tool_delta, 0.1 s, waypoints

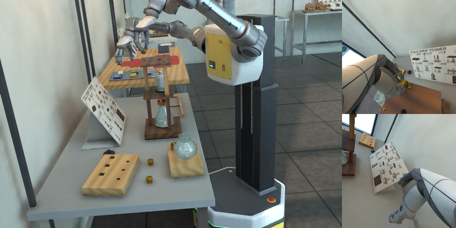R -303 411 2056, 0 100 0, -65 0 -76, 89, tips 10 -1 133, 26 104 135, 7 104 135, -11 44 71. L -156 276 1683, 0 100 0, 68 0 73, 15, tips 16 -33 134, 26 -66 135, 7 -63 135, -12 -47 60. Base. Camera 727, -3 35 94, 100 7 0

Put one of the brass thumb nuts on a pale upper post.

R500500500500500500501t500500500i500500500m500500500r500500500 L501498529499500500486t498485495i498510497m499505497r500500500 B500499500
